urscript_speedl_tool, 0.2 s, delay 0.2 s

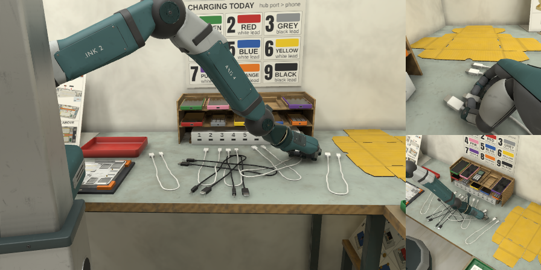R 291 360 946, 19 74 64, 96 0 -29, 1, tips 18 34 106, 19 57 108, 6 44 72. Base. Camera 1178, -1 29 96, 100 3 0

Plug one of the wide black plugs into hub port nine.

speedl(in_tool([0.000, 0.000, 0.000, 0.00, 0.00, 0.00]), a=5)
rq_move(255)
set_thumb([0.000, 0.000, 0.000])
set_index([0.000, 0.000, 0.000])
set_middle([0.000, 0.000, -0.006])
set_base([0.000, 0.000, 0.00])
